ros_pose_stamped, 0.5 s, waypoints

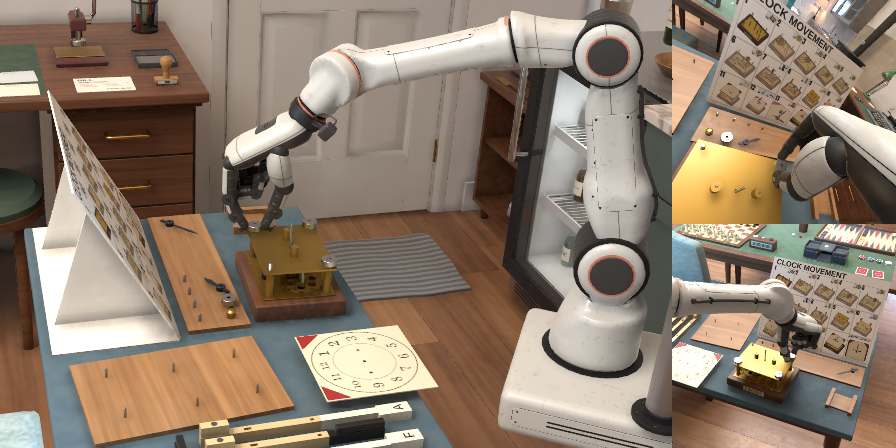R 644 107 104, -2 0 -100, 96 27 -2, 6, tips 18 47 176, 23 86 178, 9 62 97, -14 57 86, -30 57 77. Base. Camera 71 1614 913, 25 -86 -45, -95 -31 7
pose: {position: {x: 0.6435, y: 0.1071, z: 0.1037}, orientation: {x: -0.606, y: -0.795, z: 0.005, w: 0.010}}
gripper: {position: 0.0060}
thumb: {thumb_x: 0.0181, thumb_y: 0.0467, thumb_z: 0.1760}
index: {index_x: 0.0234, index_y: 0.0865, index_z: 0.1780}
middle: {middle_x: 0.0091, middle_y: 0.0616, middle_z: 0.0967}
ring: {ring_x: -0.0137, ring_y: 0.0569, ring_z: 0.0861}
little: {little_x: -0.0298, little_y: 0.0567, little_z: 0.0770}
base: {forward: 0.0000, left: 0.0000, turn_left: 0.000}

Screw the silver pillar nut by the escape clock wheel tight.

pose: {position: {x: 0.6440, y: 0.1064, z: 0.1045}, orientation: {x: -0.630, y: -0.777, z: 0.005, w: 0.004}}
gripper: {position: 0.0000}
thumb: {thumb_x: 0.0253, thumb_y: 0.0633, thumb_z: 0.1710}
index: {index_x: 0.0251, index_y: 0.0701, index_z: 0.1727}
middle: {middle_x: 0.0092, middle_y: 0.0628, middle_z: 0.0903}
ring: {ring_x: -0.0138, ring_y: 0.0585, ring_z: 0.0808}
little: {little_x: -0.0303, little_y: 0.0584, little_z: 0.0730}
